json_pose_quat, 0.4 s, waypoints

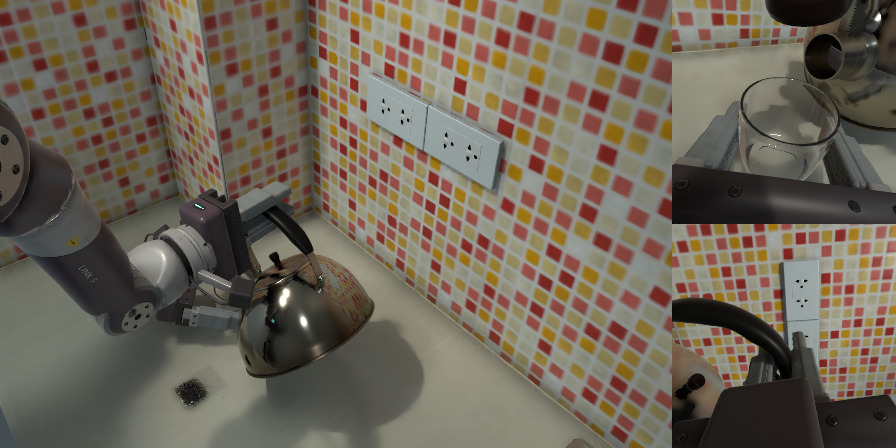R 625 112 1116, 99 14 0, -2 12 99, 18. L 597 189 894, 77 -58 -28, -60 -80 0, 73. Camera 308 -405 1567, 48 61 -63, 78 -62 -1
{"right": {"position": [0.625, 0.112, 1.116], "rotation": [0.496, 0.430, 0.561, 0.504], "gripper": 0.018}, "left": {"position": [0.597, 0.189, 0.894], "rotation": [0.193, 0.757, -0.254, 0.570], "gripper": 0.073}}

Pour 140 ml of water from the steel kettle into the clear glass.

{"right": {"position": [0.625, 0.112, 1.118], "rotation": [0.499, 0.428, 0.563, 0.502], "gripper": 0.000}, "left": {"gripper": 0.065}}
